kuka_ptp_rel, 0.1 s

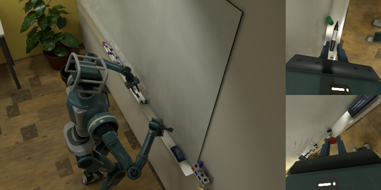R joints 18 46 1 129 64 -97 66, 431 -263 973, 47 32 -82, -38 -77 -51, 23. L joints 67 63 -83 104 -101 55 -52, 485 245 838, 28 -31 -91, -96 1 -29, 25. Torso joints 374. Base. Camera -232 -1250 2519, 32 62 -72, 90 -44 2

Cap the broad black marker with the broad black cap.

R: PTP_REL {A1 -3.04, A2 2.39, A3 5.45, A4 -1.19, A5 1.38, A6 0.81, A7 -6.27}
R: GRIP(0.0)
L: PTP_REL {A1 0.08, A2 0.03, A3 0.04, A4 0.05, A5 0.07, A6 0.10, A7 0.00}
SET_torso({t1 -0.8})
